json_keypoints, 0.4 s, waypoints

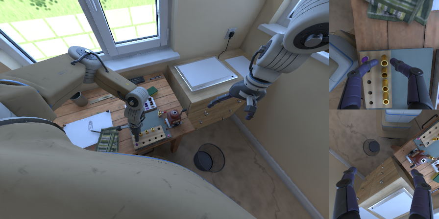R 390 -124 298, 0 0 -100, 0 100 0, 126, tips 0 -74 146, 0 74 147. L 219 268 48, -15 16 -98, 73 69 0, 27, tips 0 22 146, 0 -22 147. Base. Camera 83 27 669, 50 20 -84, 37 -93 0
{"right": {"points": [390.5, -123.6, 417.7, 390.2, -196.9, 297.9, 390.2, -50.8, 297.6], "thumb": [0.0, -74.4, 146.1], "index": [0.0, 73.6, 146.7]}, "left": {"points": [237.4, 248.8, 164.9, 236.3, 284.0, 47.8, 202.2, 251.7, 47.9], "thumb": [0.0, 22.0, 146.2], "index": [0.0, -21.6, 146.6]}, "base": [0.0, 0.0, 0.000]}

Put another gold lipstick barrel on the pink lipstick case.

{"right": {"points": [390.5, -123.7, 417.7, 390.3, -196.9, 297.8, 390.3, -50.8, 297.6]}, "left": {"points": [238.1, 250.3, 164.5, 237.0, 285.5, 47.4, 202.9, 253.1, 47.5], "thumb": [0.0, 21.8, 146.3], "index": [0.0, -21.2, 146.7]}}
